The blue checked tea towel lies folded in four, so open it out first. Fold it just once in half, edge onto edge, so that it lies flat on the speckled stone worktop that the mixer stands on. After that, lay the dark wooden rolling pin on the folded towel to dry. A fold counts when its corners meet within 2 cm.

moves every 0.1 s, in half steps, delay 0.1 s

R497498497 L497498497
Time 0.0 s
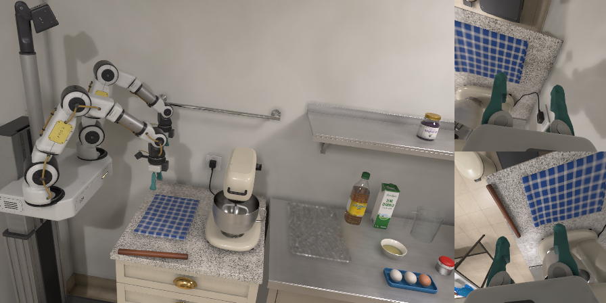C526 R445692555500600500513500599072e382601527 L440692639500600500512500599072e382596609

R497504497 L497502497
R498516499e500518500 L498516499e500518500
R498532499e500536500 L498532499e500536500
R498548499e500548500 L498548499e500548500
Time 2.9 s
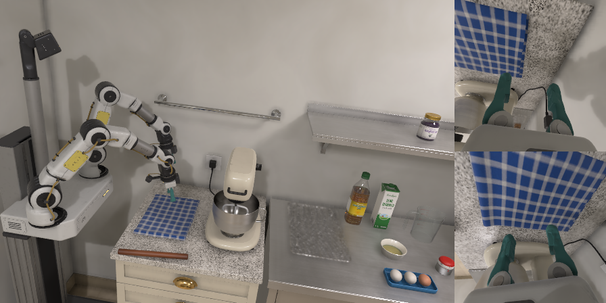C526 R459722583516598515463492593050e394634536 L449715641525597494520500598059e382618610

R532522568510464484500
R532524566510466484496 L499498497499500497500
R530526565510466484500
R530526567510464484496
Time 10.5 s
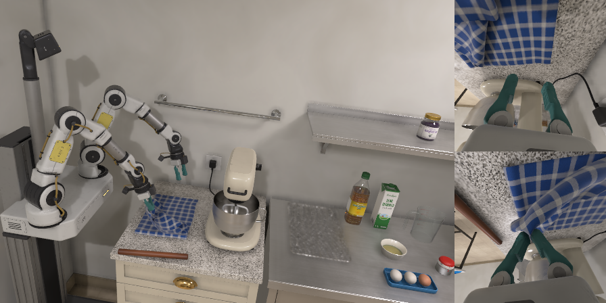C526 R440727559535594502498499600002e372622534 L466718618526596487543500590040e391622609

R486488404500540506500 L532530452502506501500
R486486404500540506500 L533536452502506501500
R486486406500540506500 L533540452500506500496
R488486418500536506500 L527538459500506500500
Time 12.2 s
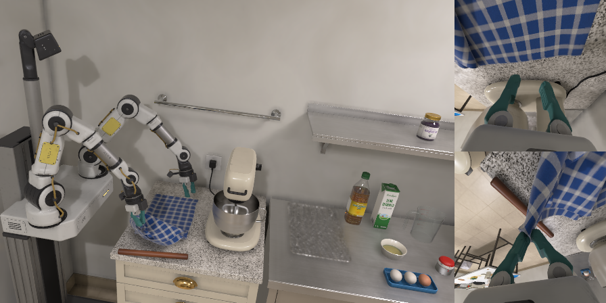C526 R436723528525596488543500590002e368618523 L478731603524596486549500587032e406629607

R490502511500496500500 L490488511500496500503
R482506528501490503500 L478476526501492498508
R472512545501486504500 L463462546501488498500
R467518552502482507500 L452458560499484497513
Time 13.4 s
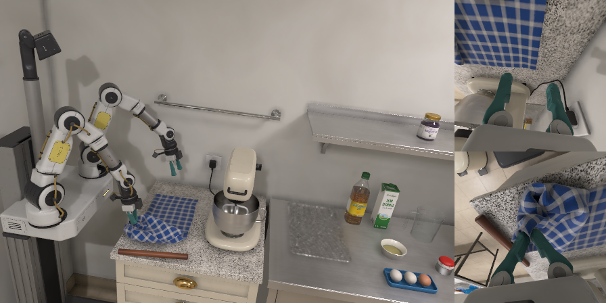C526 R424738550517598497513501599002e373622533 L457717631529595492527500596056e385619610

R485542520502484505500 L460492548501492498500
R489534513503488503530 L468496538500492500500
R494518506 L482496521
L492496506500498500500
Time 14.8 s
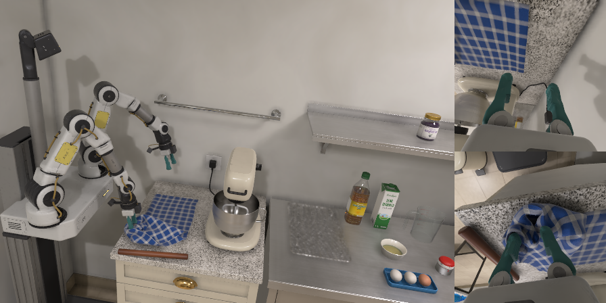C526 R422745554514599500502500600032e379626537 L450715641530595493521500598056e381618610

R514432503501478490500
R521426507502470488500
R531442519502464488500
R541464535502464488500
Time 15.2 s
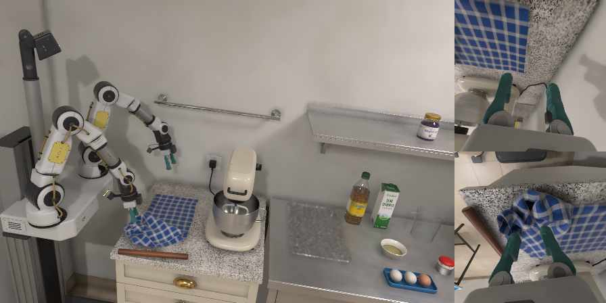C526 R424733555520598503489499599032e371621530 L450715641530595493521500598056e381618610

R553480556504464489500
R560486571506464487500 L500500500
R566488584506464487500
R565490588506466487500
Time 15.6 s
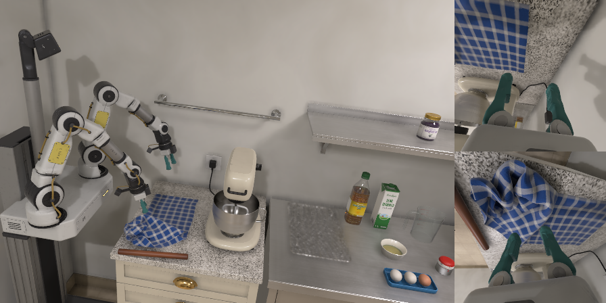C526 R434728565525596510465499594032e374622531 L450715641531595493521500598056e381618610

R564492592506464487500
R564494590506464487500
R564498592508464490500
R564502592510466491500
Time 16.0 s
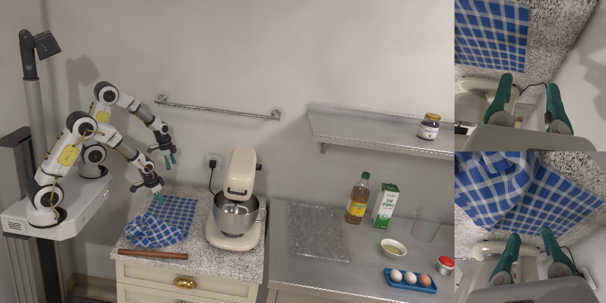C526 R447727582529594520444500583032e383627537 L450715641531595493521500598056e381618610

R561508593511466491500
R559514592511466491500
R557522592511466491500
R556528589511468491500
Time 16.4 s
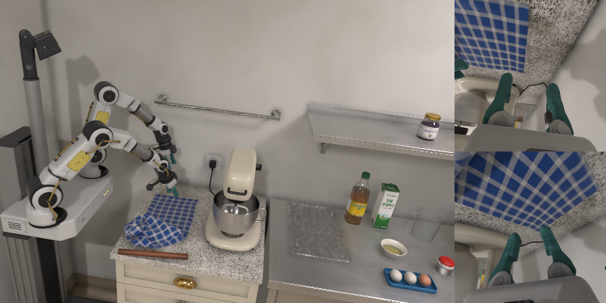C526 R460729600528591531426499567032e395638541 L450715641531595493521500598056e381618610

R555534591511468493500
R552536588511468493500
R542534574511474493500
R530528555508480494500
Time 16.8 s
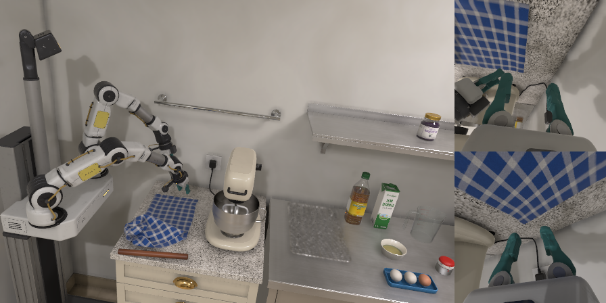C526 R471735618523588542413499549032e406658547 L450715641531595493521500598056e381618610

R515516531
R505506510503496497500
hold
hold
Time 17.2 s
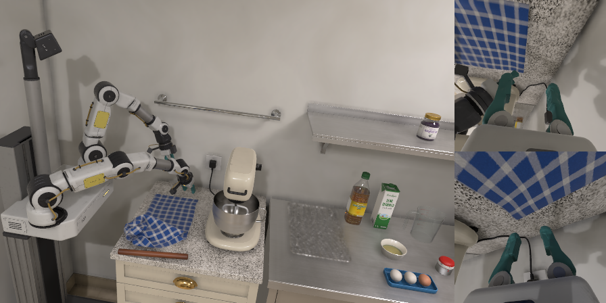C526 R475739625521586546409500541032e409671550 L450715641531595493521500598056e381618610

hold
R503514503
R508534507
R512556508500502500500
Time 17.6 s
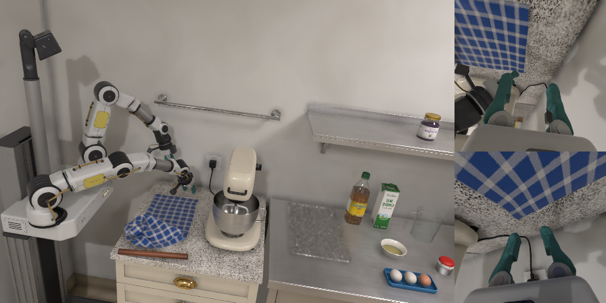C526 R476740626521586547409500541032e409672550 L450715641531595493521500598056e381618610

R513566506500504500500
R506556502
R499536497e484576509
R497518497
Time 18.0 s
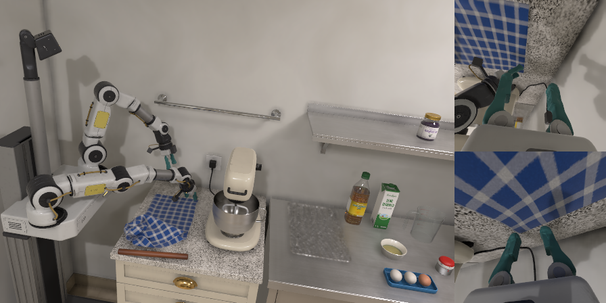C526 R478751627521586546409500542032e407691554 L450716641530595493521500598056e381618610

R495512496
hold
hold
R497502497500500500490
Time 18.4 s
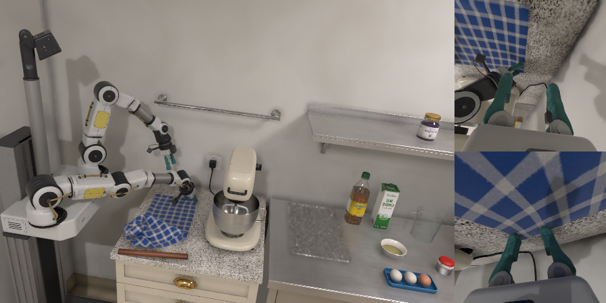C526 R478754627522586547410500543032e406696554 L450715641531595493521500598056e381618610

R497500497500500500490
R494500500500500500490e503488499
R491502501e504478499
R489502502
R487500502500500500490
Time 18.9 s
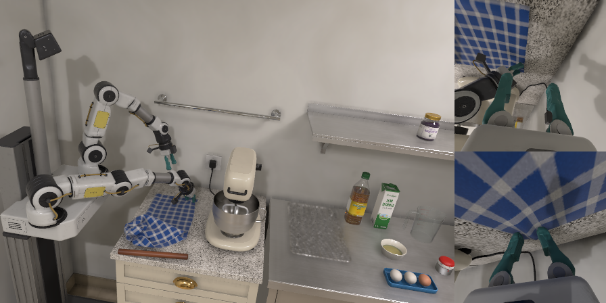C526 R478754628522586547410500543022e407694554 L450715641531595493521500598056e381618610

R485500501500500500490
R485500501500500500490
R487500502500500500493
R487500502500500500494
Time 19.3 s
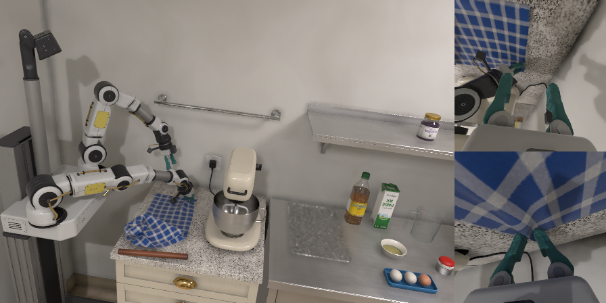C526 R476754629522585547410500543008e408688554 L450715641531595493521500598056e381618610

hold
R494498498500500500495
hold
hold
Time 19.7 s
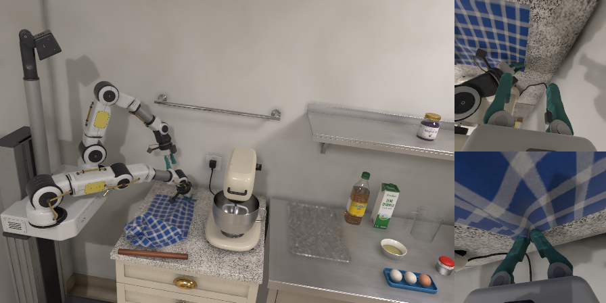C526 R475754629522585547410500543002e408686554 L450715641531595493521500598056e381618610

hold
R491476495500506500500 L497498497500502500500
R486454491500512500500 L497498497500504500500
R477428480500520500500 L497496497500508500500
R467420467497526501500 L499496497500510500500
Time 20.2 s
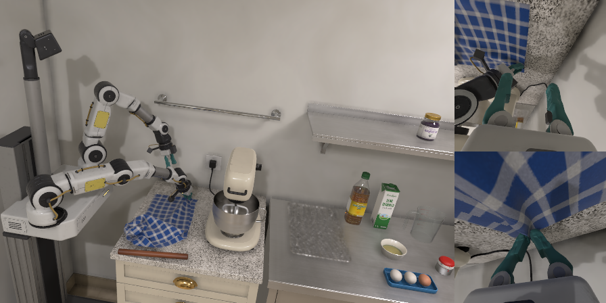C526 R474751628524585546411500546002e408678554 L450716640530595493522500597056e381618610

R460422450497534503500 L499498496500510500500
R455438436494538506500 L503500492500508500497
R453450422494538506500 L506498487500506500500
R452460413494536506500 L510498482501506498496
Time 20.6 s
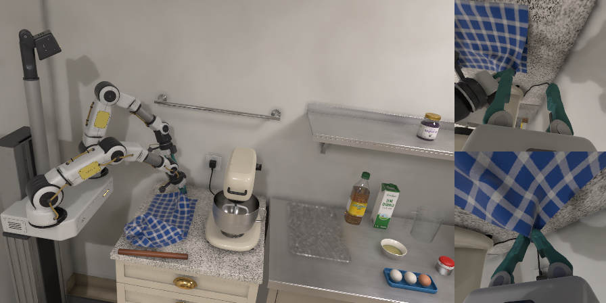C526 R467737620532586539423500564002e401654551 L450716640530595491528500596056e381619611

R454466408494536506500 L511498481
R452472405494534506500 L512498479500504500500
R454474406494536506500 L514496477500506500497
R456478407494538506500 L515498475502506501495
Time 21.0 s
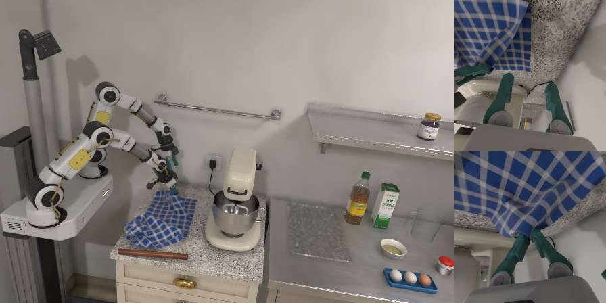C526 R458730603537588529440499580002e390638548 L452716637530595490531500595052e382619611

R460480412495540509500 L517500474502508501500
R462484413495540509500 L521502471500508500497
R464486414497540509500 L524502468500508500500
R464488414497538508500 L527504465500506500497
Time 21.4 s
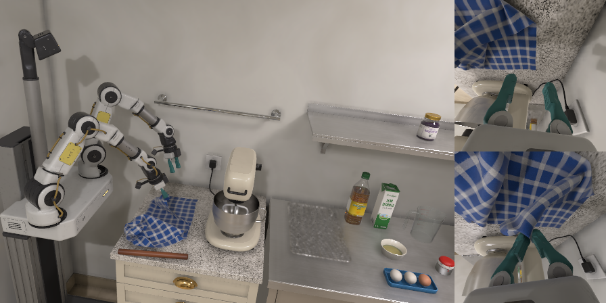C526 R450726586538591517462499592002e379629544 L456716632528595489536500593044e384619611

R465488412497538508500 L529506459502508501500
R465490412495538507500 L530506457500508500500
R471494424495534507500 L528504463500506500500
R478496442496526505500 L520504473500504500500
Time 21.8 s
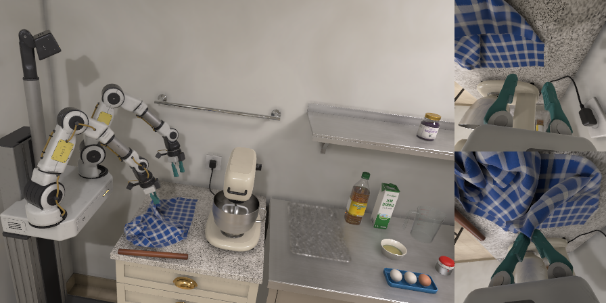C526 R443724569537593506487499599002e372624539 L462717625527595488541500591041e388621610

R488498466497516503500 L512500485
L503500492
hold
hold
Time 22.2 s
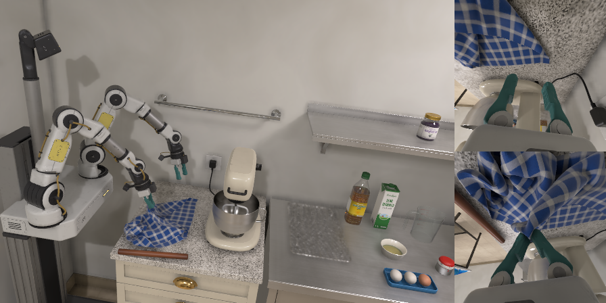C526 R440724562534594500499500600002e370622537 L465718621527596487543500590041e391621610

hold
hold
R497498497
hold
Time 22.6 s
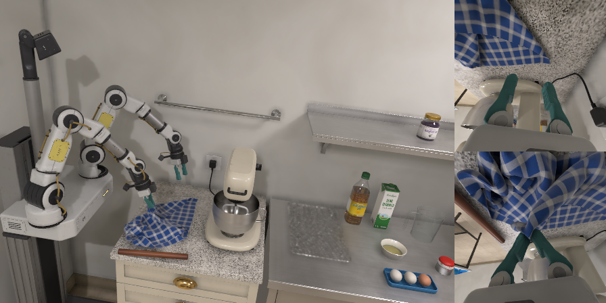C526 R440724562534594500499500600002e370622537 L465718621527596487543500590041e391621610

hold
hold
hold
hold
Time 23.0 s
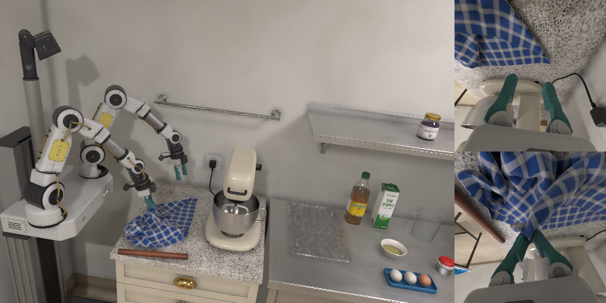C526 R440724562534594500499500600002e370622537 L465718621527596487543500590041e391621610

hold
hold
hold
hold
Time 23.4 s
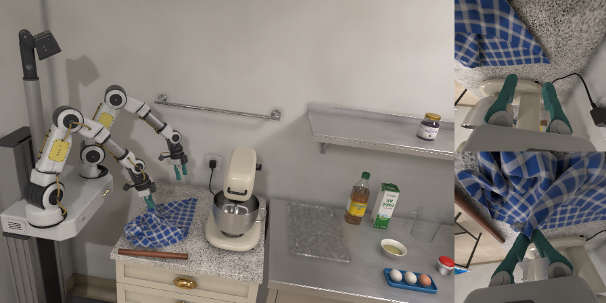C526 R440724562534594500499500600002e370622537 L465718621527596487543500590041e391621610

hold
hold
hold
hold
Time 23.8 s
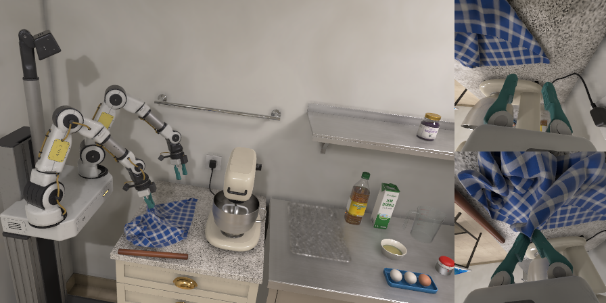C526 R440724562534594500499500600002e370622537 L465718621527596487543500590041e391621610

hold
hold
hold
hold
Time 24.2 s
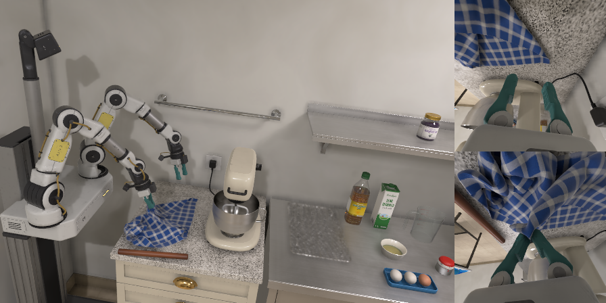C526 R440724562534594500499500600002e370622537 L465718621527596487543500590041e391621610

hold
hold
hold
hold
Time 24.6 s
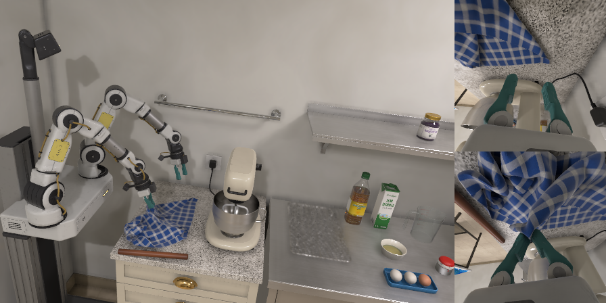C526 R440724562535594500499500600002e370622537 L465718621527596487543500590041e391621610

R496496482502506501500 L503504491500502500497
R493494464501514503500 L511510481500502500496
R490492444501524504500 L519520469502504501500
R488490430501530504500 L526526462502504501500
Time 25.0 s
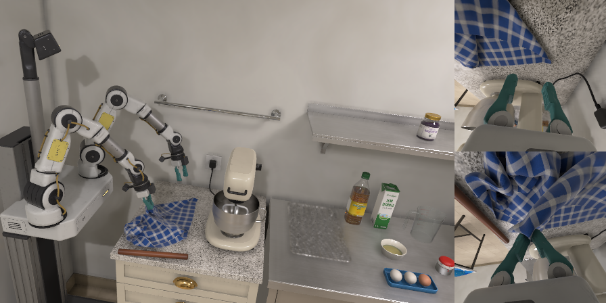C526 R439724558533594499505500600002e370622535 L467720619526596487544500590041e392622610

R486490423501532504500 L526528460500504500500
R484490423501532504500 L526528460500504500497
R484488423501532504500 L526528460500506500500
R486490425500532506500 L526528460500506500500
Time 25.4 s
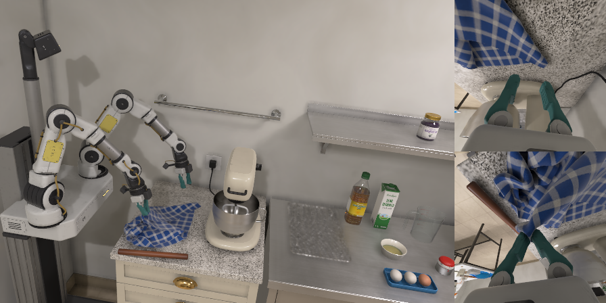C526 R437722544530595493526499597002e367619529 L472726612525596487546500589034e399625610

R487490434498528506500 L522522467
R490492450499522504500 L515516474500502500500
R493496472 L507508486
R496498488500506500500
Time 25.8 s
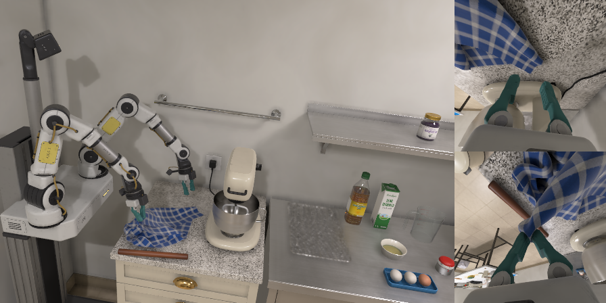C526 R435720532525596489542500591002e366618523 L477730606524596486549500587034e404629609

hold
L498498499
hold
hold
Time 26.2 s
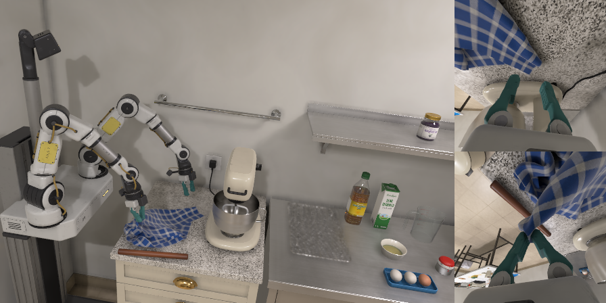C526 R435720531525596488543500590002e366618523 L477730606524596486549500587034e405629608

hold
hold
hold
hold
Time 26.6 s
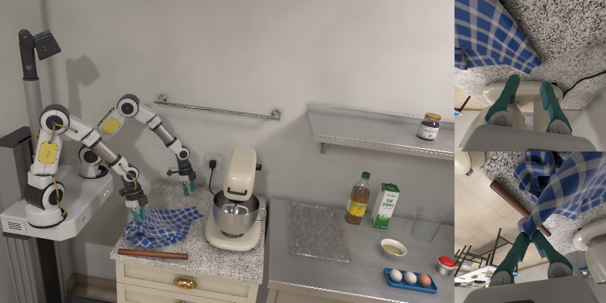C526 R435720531525596488543500590002e366618523 L477730606524596486549500587034e405629608

hold
hold
hold
hold
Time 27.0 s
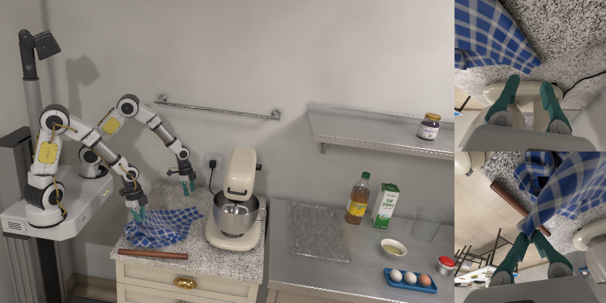C526 R435720531525596488543500590002e366618523 L477731606524596486549500587034e405629608

hold
hold
hold
hold
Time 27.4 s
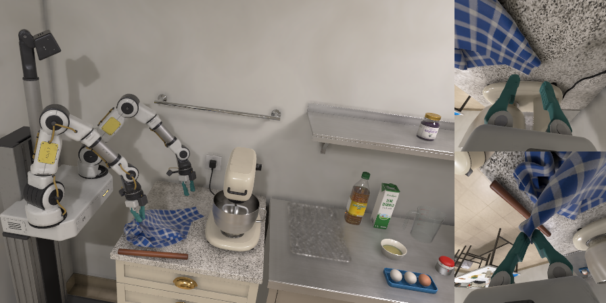C526 R435720532525596488543500590002e366618523 L477730606524596486549500587034e405629608

hold
hold
hold
hold
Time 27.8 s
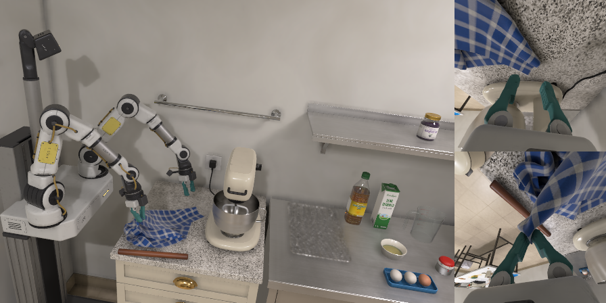C526 R435720532525596488543500590002e366618523 L477731606524596486549500587034e405629608

hold
hold
hold
hold
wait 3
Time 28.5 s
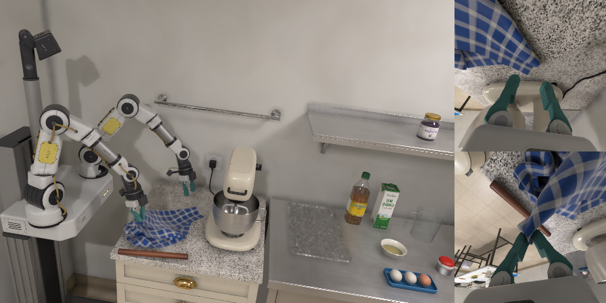C526 R435720532525596488543500590002e366618523 L477730606524596486549500587034e405629608

hold
hold
L508508490
L520520479501500498500
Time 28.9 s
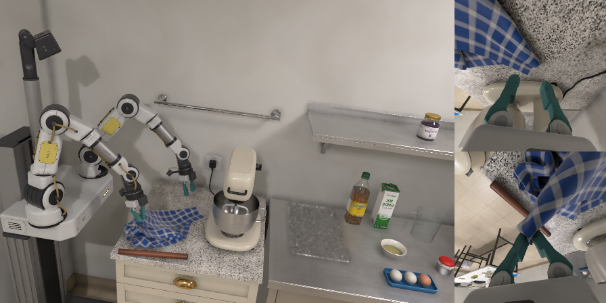C526 R435720531525596488543500590002e366618523 L477731606524596486549500587034e405629608

L533536467499500496500
L539548461498498495500
L536558462496498494500
L530564468496498492497
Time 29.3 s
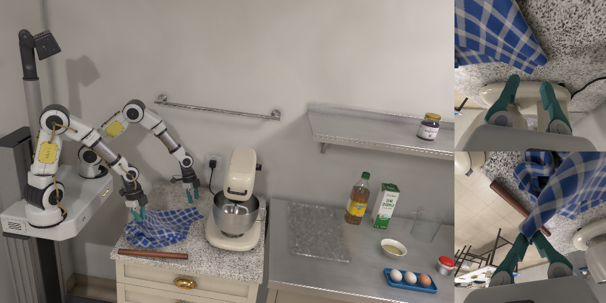C526 R435720531525596488543500590002e366618523 L484738599526595485548500588034e411634607

L520566477498498493500
L512562485498498493500
L503548492
L499530497
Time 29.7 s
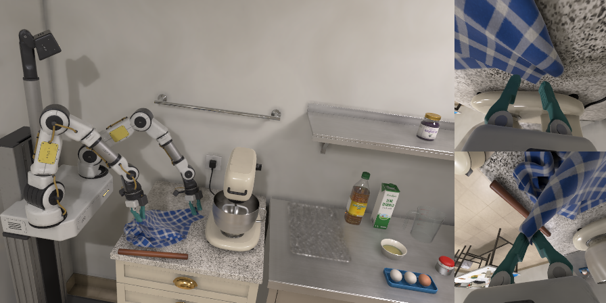C526 R435720531525596488543500590002e366618523 L488751595530594484547500588031e419643607

L498516499
L498510499
L498506499
L498502499
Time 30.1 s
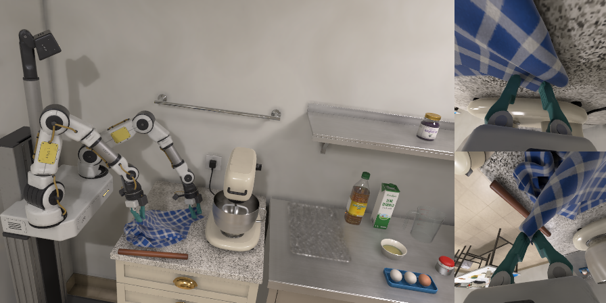C526 R435720531525596488543500590002e366618523 L488755595530594484547500588031e421646608

hold
hold
hold
hold
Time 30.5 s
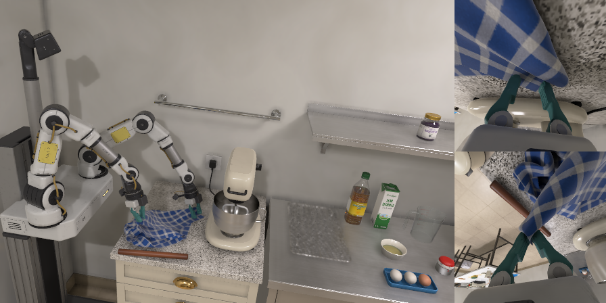C526 R435720531525596488543500590002e366618523 L488755595530594484547500588031e421646608

hold
L498502499500500500490
L498502499500500500490
L498500499500500500490
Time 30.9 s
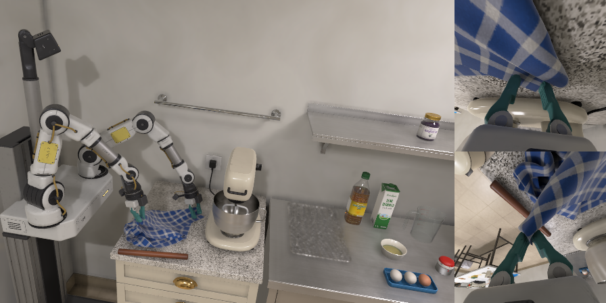C526 R435720531525596488543500590002e366618523 L488755595530594484547500588031e421646608

hold
L497500501502500501493
L496500499
L496500494500500500490
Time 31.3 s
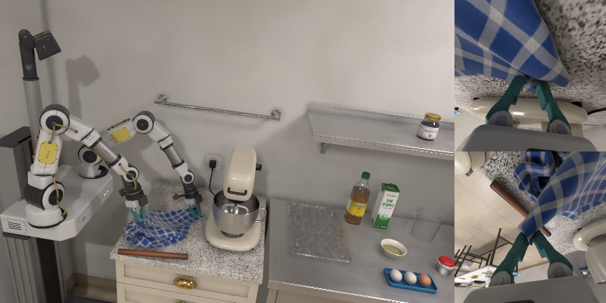C526 R435720531525596488543500590002e366618523 L488755595530594484547500588021e421646608

L494500492501500498491
L493498491501500498495
L493498491
L493498489500500500495
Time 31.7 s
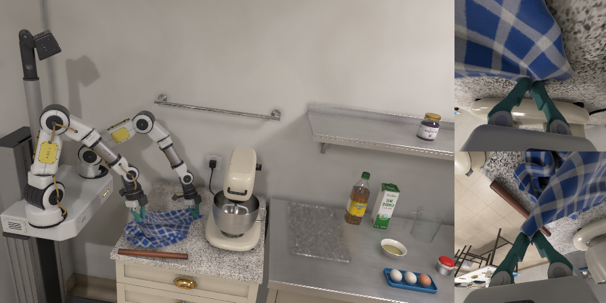C526 R435720531525596488543500590002e366618523 L487755594531594484547500588002e421646607

L493498489
L493498489
hold
hold
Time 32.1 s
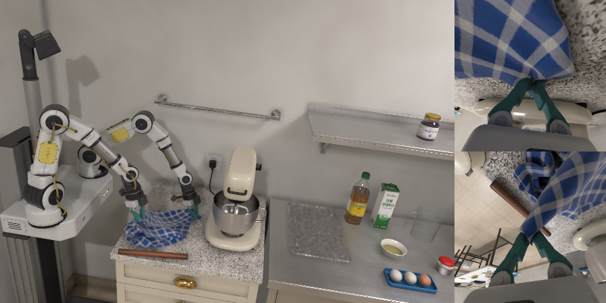C526 R435720531525596488543500590002e366618523 L486755592531594484547500588002e421645606

hold
hold
hold
hold
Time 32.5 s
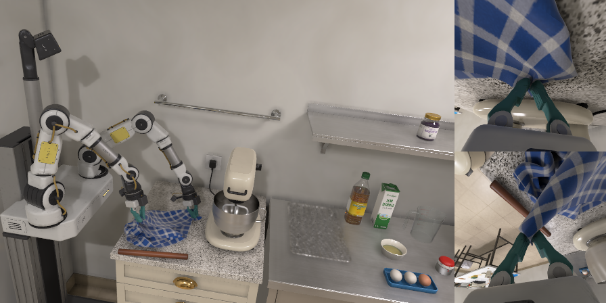C526 R435720531525596488543500590002e366618523 L486755592531594484547500588002e421645606

hold
hold
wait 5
R503496503501500498500 L495484502501492498500
R510494508503502497500 L491468507501484496500
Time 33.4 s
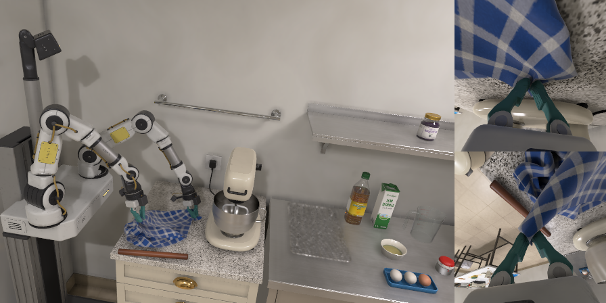C526 R435720531525596488543500590002e366618523 L486755592531594484547500588002e421645606

R517490512504504495500 L487448514502476494500
R521488514505506493500 L485436520504470495500
R526486515506508494500 L483430526504466495500
R528486516507508492500 L479432531505464493500
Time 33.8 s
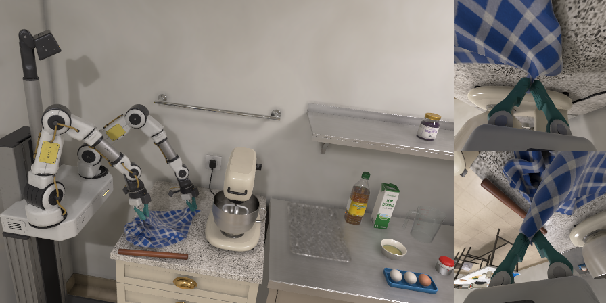C526 R439719534528595490546496589002e366618524 L484745595536593491531497595002e415638602

R530486517507508492500 L474432538505462493500
R528486518505506491500 L473432541505462493500
R528486518507506492500 L469432546505462493500
R530486519507506492500 L467434552505462493500
